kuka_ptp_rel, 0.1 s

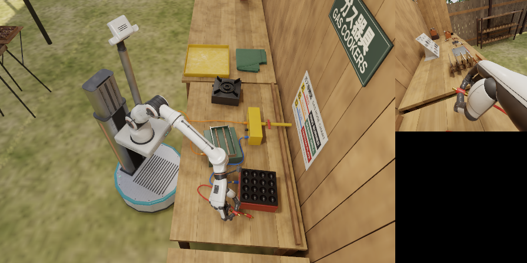R joints 11 36 74 -69 49 124, 861 -269 994, 68 -7 -73, -13 -99 -2, 2, tips 25 50 154, 26 82 155, 9 64 89, -14 61 79, -32 60 72. Torso joints 423. Base. Camera 913 -706 2212, -30 52 -80, 88 47 -2

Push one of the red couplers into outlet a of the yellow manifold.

PTP_REL {A1 0.23, A2 -2.11, A3 1.56, A4 -2.18, A5 -1.21, A6 3.21}
GRIP(0.0)
